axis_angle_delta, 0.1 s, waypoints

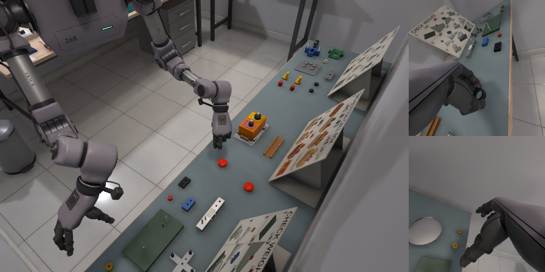R 562 -289 1039, 11 -1 -99, 5 -100 2, 96, tips 15 -12 123, 26 105 124, 5 106 125, -16 106 122, -40 102 103. L 402 275 857, 0 0 -100, -80 60 0, 25, tips 15 -27 124, 22 -67 126, 5 -66 125, -11 -40 58, -27 -38 54. Base. Camera 988 -228 1720, -55 41 -73, 62 79 -2

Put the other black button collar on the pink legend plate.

right position: 0.0 0.0 0.0
left position: 0.6 4.5 3.2; rotation: 0.00 0.00 1.00 25.8; gripper: 1.0; thumb: 0.2 -1.6 -0.5; index: -0.1 0.8 -0.2; middle: 0.0 0.7 -0.3; ring: 0.0 -0.1 -0.2; little: 0.0 -0.1 -0.2
base: 0.0 0.0 0.0
